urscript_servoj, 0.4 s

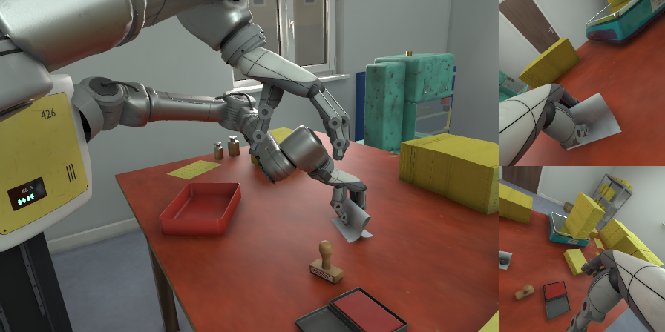R joints 100 40 -63 93 -110 93 -108, 613 18 304, 0 0 -100, 100 0 0, 104, tips 9 -10 133, 25 112 135, 7 113 135, -11 113 131. L joints 55 62 -69 110 36 -84 103, 677 329 23, 2 -1 -100, -80 -60 -1, 0, tips 18 -44 131, 24 -58 134, 6 -58 132, -11 -58 131. Torso joints 604. Camera 711 -489 458, -31 89 -33, 95 30 -8
servoj([1.7446, 0.6939, -1.1048, 1.6178, -1.9129, 1.6177, -1.8847]) # right
rq_move(0) # right
set_thumb([0.009, -0.010, 0.133]) # right
set_index([0.025, 0.112, 0.135]) # right
set_middle([0.007, 0.113, 0.135]) # right
set_ring([-0.011, 0.113, 0.131]) # right
servoj([0.9568, 1.0800, -1.2026, 1.9229, 0.6309, -1.4625, 1.7893]) # left
rq_move(255) # left
set_thumb([0.018, -0.044, 0.131]) # left
set_index([0.024, -0.058, 0.134]) # left
set_middle([0.006, -0.058, 0.132]) # left
set_ring([-0.011, -0.058, 0.131]) # left
set_torso([0.604])

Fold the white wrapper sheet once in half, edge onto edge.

servoj([0.9909, 1.0881, -1.1694, 1.8973, 0.7661, -1.4677, 1.7240]) # left
rq_move(254) # left
set_thumb([0.018, -0.049, 0.130]) # left
set_index([0.023, -0.050, 0.132]) # left
set_middle([0.007, -0.056, 0.133]) # left
set_ring([-0.011, -0.054, 0.131]) # left
